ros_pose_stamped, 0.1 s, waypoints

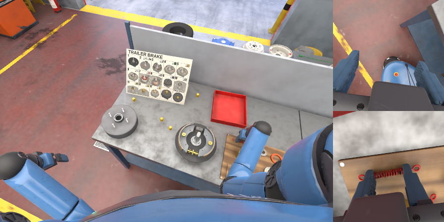R 363 -500 19, 12 -7 -99, -46 -89 0, 47. L 345 431 198, 26 10 -96, 34 -94 0, 94. Base. Camera 99 -11 879, 53 -9 -84, -17 -99 0
right_pose: {position: {x: 0.3628, y: -0.4996, z: 0.0190}, orientation: {x: 0.969, y: -0.235, z: 0.068, w: 0.017}}
right_gripper: {position: 0.0469}
left_pose: {position: {x: 0.3453, y: 0.4313, z: 0.1976}, orientation: {x: -0.975, y: -0.172, z: -0.137, w: 0.025}}
left_gripper: {position: 0.0940}
base: {forward: 0.0000, left: 0.0000, turn_left: 0.000}

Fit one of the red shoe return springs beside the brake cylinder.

right_pose: {position: {x: 0.3625, y: -0.5000, z: 0.0176}, orientation: {x: 0.970, y: -0.235, z: 0.065, w: 0.017}}
right_gripper: {position: 0.0326}
left_pose: {position: {x: 0.3459, y: 0.4313, z: 0.1970}, orientation: {x: -0.975, y: -0.172, z: -0.137, w: 0.025}}
base: {forward: 0.0002, left: -0.0004, turn_left: 0.001}
